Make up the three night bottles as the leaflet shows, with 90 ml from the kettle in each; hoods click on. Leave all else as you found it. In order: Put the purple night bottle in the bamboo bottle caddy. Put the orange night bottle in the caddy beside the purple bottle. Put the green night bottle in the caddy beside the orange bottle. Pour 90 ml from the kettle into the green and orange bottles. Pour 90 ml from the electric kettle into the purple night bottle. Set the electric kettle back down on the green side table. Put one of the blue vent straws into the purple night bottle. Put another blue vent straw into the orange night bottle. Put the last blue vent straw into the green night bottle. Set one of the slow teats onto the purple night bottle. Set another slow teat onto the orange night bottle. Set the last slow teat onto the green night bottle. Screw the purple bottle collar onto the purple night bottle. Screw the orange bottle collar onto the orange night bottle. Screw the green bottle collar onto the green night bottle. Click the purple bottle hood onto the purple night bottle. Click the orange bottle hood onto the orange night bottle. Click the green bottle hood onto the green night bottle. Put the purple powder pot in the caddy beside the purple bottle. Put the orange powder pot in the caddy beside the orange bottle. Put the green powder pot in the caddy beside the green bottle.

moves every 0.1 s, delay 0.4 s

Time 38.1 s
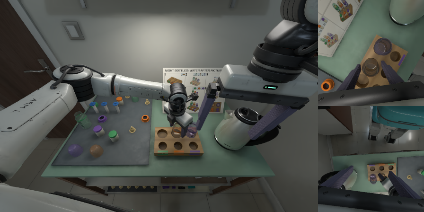C544 R549563292500600500402500520128e617508261 L528620330514599510562500421074e446538315 E512544

L470483502e470487497
L458488503
L450491505500499500500
L447494506
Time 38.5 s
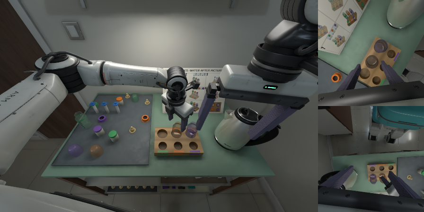C544 R549563292500600500402500520128e617508261 L525604330514598511562500421074e442531315 E512544

L446497506500498501500
L446499507499498501500
L446499507499498501500
L446500507
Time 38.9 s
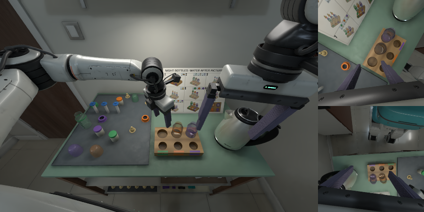C544 R549563292500600500402500520128e617508261 L505599331514598511562500422074e425527312 E512544

L447500507500498500500e461502472
L447501507e464501470
L446501508500498501500
L446501508500498501500
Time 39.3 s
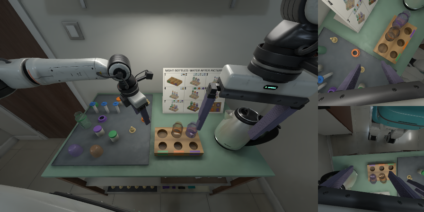C544 R549563292500600500402500520128e617508261 L484599334514598511564500423074e403528303 E512544

L447502508
L447502508500498501500
L447502508
L446503508500498500500
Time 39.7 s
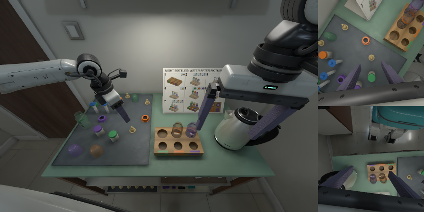C544 R549563292500600500402500520128e617508261 L457599337513598512566500425074e387530290 E512544

L446503508500498500500
L447503508500498501500
L447503508500498501500
L449504507
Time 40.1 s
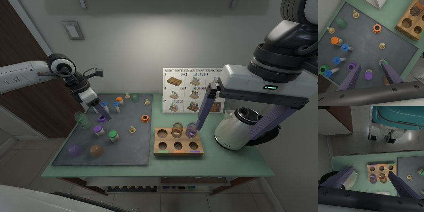C544 R549563292500600500402500520128e617508261 L433600341513598512568500427074e377532276 E512544

L452505506500499501500
L458505506500499501500
L466504505
L481502503
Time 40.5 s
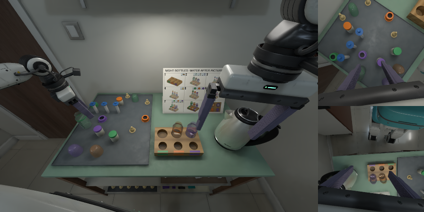C544 R549563292500600500402500520128e617508261 L412601344513598512570500429074e372534267 E512544

L494501501
hold
L500500500500499500500
L500501500
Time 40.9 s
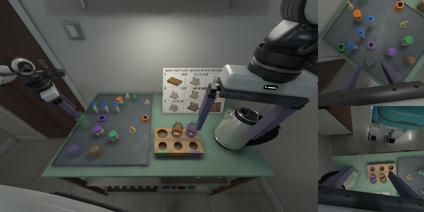C544 R549563292500600500402500520128e617508261 L392603346512598512571500429074e371535264 E512544

L501509501
L502518502
L501523503
L501523503
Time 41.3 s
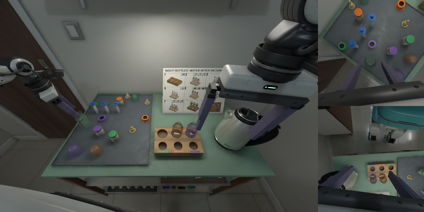C544 R549563292500600500402500520128e617508261 L391603346512598512571500430074e371535264 E512544

L501523502
L501522502
L501519502
L501514502
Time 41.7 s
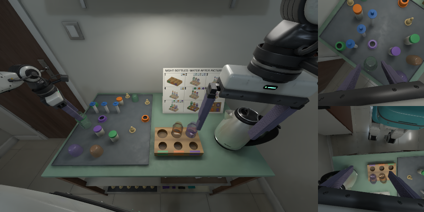C544 R549563292500600500402500520128e617508261 L392611347512599512571500430074e372536265 E512544

L500508501e500498503
hold
hold
hold
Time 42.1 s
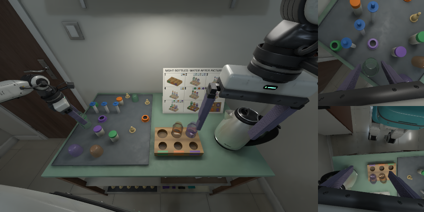C544 R549563292500600500402500520128e617508261 L392620348512599512571500430074e373537267 E512544

R500500500500500500460 L500500500500500500478
R500500500500500500460
R500500500500500500460
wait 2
R500500500500500500460
R500500500500500500467
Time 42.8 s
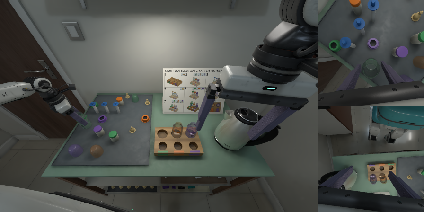C544 R549563292500600500402500520128e617508261 L392622348512598512571500430074e373537268 E512544

hold
L500500500500500500497
hold
R503501500 L500497500
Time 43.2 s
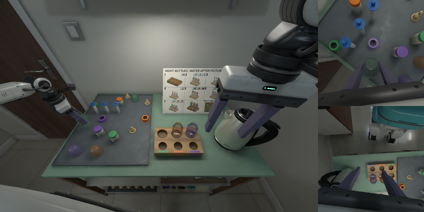C544 R549563292500600500402500520067e617508261 L392622348512598512571500430054e373537268 E512544

R516506499499502500500 L501486500
R532513497498505500500 L504475500
R543517495496511501500 L512473499
R548518493493517503500 L522475499
R548518492491523504500 L535478498500501500500
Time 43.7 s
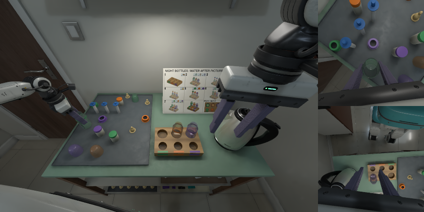C544 R551564292500600500402500520055e617509261 L392621348512598512571500430054e373537268 E512544

R548517492490528505500 L545480496500502500500
R547517492490529506500 L550483495500502500500
R546517492490529507500 L551487495500502500500
R545517493491529509500 L552491494500503500500
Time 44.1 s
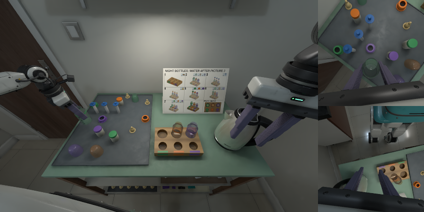C544 R567570291497600494407499536055e628517250 L398611348512598513571500430054e372536267 E512544

R545517495493530509500 L553494492499503499500
R545518497494530510500e503508481 L553497491499503499500e514491523
R545518499496529511500 L553500492e517490525
R545518502498529511500 L552502492500502500500e518495525
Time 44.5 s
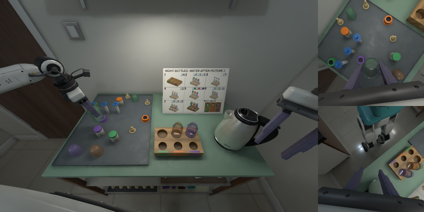C544 R591579287478596482435500576055e636526234 L422603346512598513569501427054e375535272 E512544

R545520505498529511500 L552504489500503500500e521497526
R542521511499528511500 L552505490500503499500e525496527
R538522517501527510500 L552506490500503499500
R530521522502524509500 L552506489500503499500
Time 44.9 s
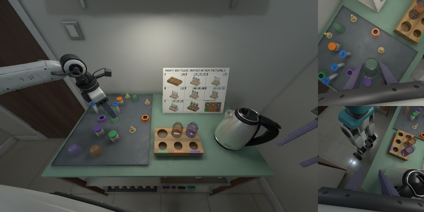C544 R611586286455589489477500597055e639531219 L446601342513599511566500425054e381531282 E512544

R521520525502522508500 L552507489500503500500
R511519529503519506500 L552508490500503500500
R503518531503517505500 L552507491500503499500
R494516529502513504500 L549507491
